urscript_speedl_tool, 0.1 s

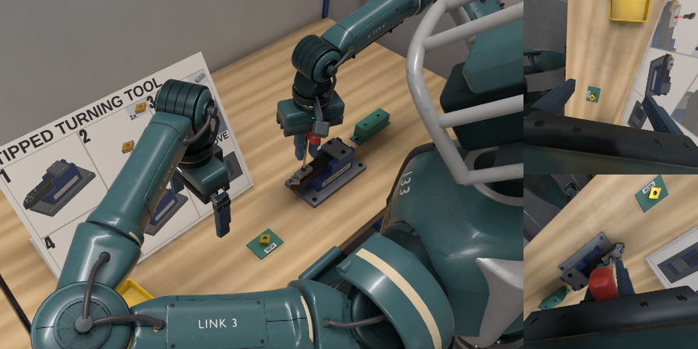R 90 650 654, 0 100 0, -95 0 -32, 17. L -97 609 485, 0 100 0, -67 0 74, 110. Base. Camera 785, 0 74 67, 100 -1 0

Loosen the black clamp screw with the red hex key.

speedl(in_tool([0.000, 0.000, 0.000, -0.01, 0.03, -2.06]), a=5) # right
rq_move(255) # right
speedl(in_tool([0.000, 0.000, 0.000, 0.00, 0.00, 0.00]), a=5) # left
rq_move(0) # left
set_base([0.000, 0.000, 0.00])
